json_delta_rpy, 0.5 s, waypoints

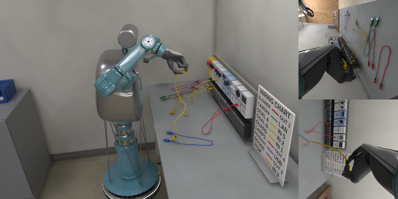R 358 -535 460, 35 -58 -74, 86 52 0, 2, tips 17 34 106, 19 57 108, 7 45 63. L 438 349 228, 68 1 -74, -1 100 0, 12, tips 17 -28 106, 17 -66 108, 6 -44 74. Base. Camera 142 -1714 921, 3 90 -44, 99 -8 -9

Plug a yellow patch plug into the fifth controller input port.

{"right": {"position": {"x": -7.1, "y": 29.4, "z": 87.9}, "rotation": {"roll": 0.4, "pitch": -0.1, "yaw": 2.8}, "grip": 0.00, "thumb": {"thumb_x": 1.3, "thumb_y": 10.9, "thumb_z": -5.4}, "index": {"index_x": 1.9, "index_y": -10.5, "index_z": -6.4}, "middle": {"middle_x": 0.0, "middle_y": -0.7, "middle_z": 0.8}}, "left": {"position": {"x": -0.1, "y": 0.2, "z": 0.0}, "grip": 0.13, "thumb": {"thumb_x": 0.0, "thumb_y": -0.1, "thumb_z": 0.0}, "index": {"index_x": -0.3, "index_y": -0.4, "index_z": -0.2}, "middle": {"middle_x": 0.0, "middle_y": -0.1, "middle_z": 0.2}}}
